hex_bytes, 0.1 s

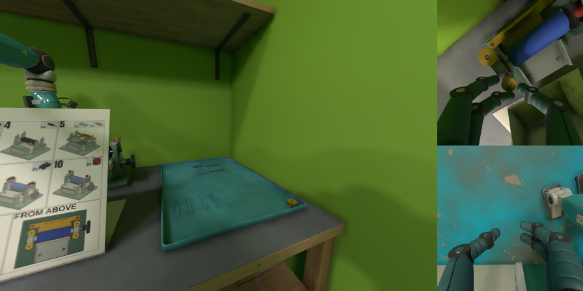R 99 700 -465, 0 100 0, -41 0 91, 33, tips 0 -26 146, 12 24 147, -12 24 147. L -534 73 466, 0 100 -1, 97 0 -26, 17, tips 0 21 145, 12 -26 148, -12 0 138. Base. Head 46 11. Camera 1046, 0 19 98, 100 0 0

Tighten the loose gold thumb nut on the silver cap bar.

800800800800800800BC9800800800800800800800800800800800800800800800B2B8007F080D8008008008007B380A800800800800800
